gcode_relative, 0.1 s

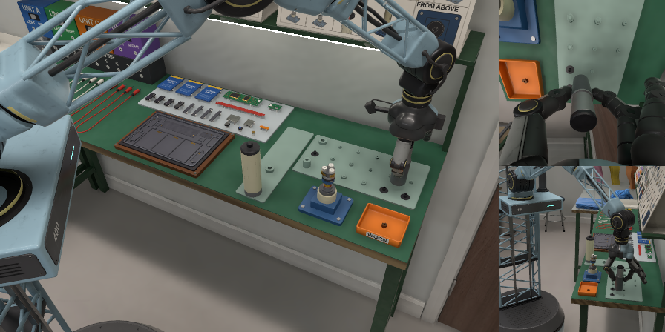R 892 138 80, 2 3 -100, 63 77 4, 31, tips 0 -29 175, 30 113 166, 0 26 177, -30 112 167. Base. Camera 435 -570 773, 10 74 -66, 98 -18 -6

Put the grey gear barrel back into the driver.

G91 G1 X-13.6 Y-1.2 Z17.5 A0.0 B0.0 C4.2 S16.1
M100 (index) 0.0 -2.1 1.7
M100 (ring) 0.0 -2.2 1.8
